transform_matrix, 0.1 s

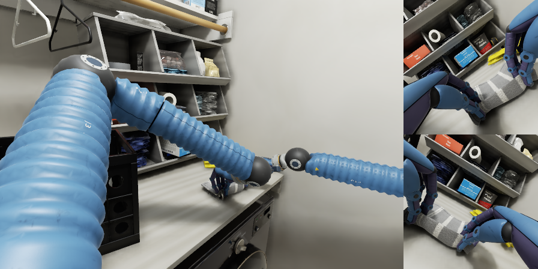R 822 -11 38, 13 47 -87, 74 54 40, 7, tips 16 23 145, 24 43 143, 6 46 141, -11 43 138. L 742 89 40, 41 11 -90, -68 -62 -39, 7, tips 14 -18 145, 23 -40 141, 8 -40 142, -11 -43 138. Camera 26 175 432, 97 1 -24, 2 -100 5
right matrix: -0.662 0.739 0.128 0.822 0.696 0.540 0.474 -0.011 0.280 0.403 -0.871 0.038; gripper: 0.007; thumb: 0.016 0.023 0.145; index: 0.024 0.043 0.143; middle: 0.006 0.046 0.141; ring: -0.011 0.043 0.138
left matrix: 0.602 -0.685 0.410 0.742 -0.778 -0.618 0.112 0.089 0.176 -0.387 -0.905 0.040; gripper: 0.007; thumb: 0.014 -0.018 0.145; index: 0.023 -0.040 0.141; middle: 0.008 -0.040 0.142; ring: -0.011 -0.043 0.138

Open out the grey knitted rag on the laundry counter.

right matrix: -0.673 0.726 0.140 0.810 0.684 0.540 0.491 -0.021 0.280 0.426 -0.860 0.028; gripper: 0.000; thumb: 0.017 0.062 0.140; index: 0.016 0.022 0.130; middle: 0.005 0.035 0.136; ring: -0.011 0.042 0.137
left matrix: 0.599 -0.677 0.428 0.729 -0.782 -0.610 0.129 0.079 0.174 -0.411 -0.895 0.030; gripper: 0.000; thumb: 0.017 -0.055 0.142; index: 0.016 -0.022 0.131; middle: 0.005 -0.030 0.136; ring: -0.011 -0.042 0.138
